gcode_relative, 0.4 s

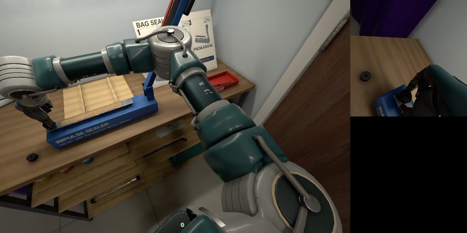R 596 104 100, 0 0 -100, 90 43 0, 16, tips 15 25 124, 15 70 125, 7 43 70, -10 40 61, -22 39 56. Base. Camera 115 -50 472, 51 -40 -77, -62 -79 0

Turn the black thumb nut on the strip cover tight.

G91 G1 X0.4 Y0.2 Z0.7 A-0.1 B-0.1 C8.2 S6.0
M100 (thumb) 0.9 8.0 -0.6
M100 (index) 1.0 -9.4 -1.3
M100 (middle) -0.4 -0.1 0.0
M100 (ring) 0.0 0.0 0.5
M100 (little) 0.1 -0.1 0.0
